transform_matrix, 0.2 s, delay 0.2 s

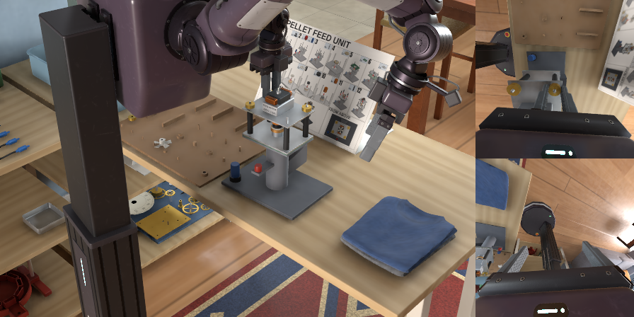R 271 -439 1208, -36 17 -92, -73 -67 16, 110. L 436 107 1021, 0 0 -100, 98 18 0, 24. Base. Camera -537 -1253 1914, 45 70 -55, 84 -55 -1
right matrix: 0.583 -0.727 -0.364 0.271 -0.724 -0.668 0.174 -0.439 -0.369 0.162 -0.915 1.208; gripper: 0.110
left matrix: -0.181 0.983 -0.003 0.436 0.983 0.181 0.004 0.107 0.004 -0.002 -1.000 1.021; gripper: 0.024
base: 0.000 0.000 0.000

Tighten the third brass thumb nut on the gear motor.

right matrix: 0.583 -0.727 -0.364 0.271 -0.724 -0.668 0.173 -0.439 -0.369 0.163 -0.915 1.208
left matrix: 0.440 0.898 -0.006 0.436 0.898 -0.440 0.009 0.107 0.005 -0.009 -1.000 1.021; gripper: 0.010
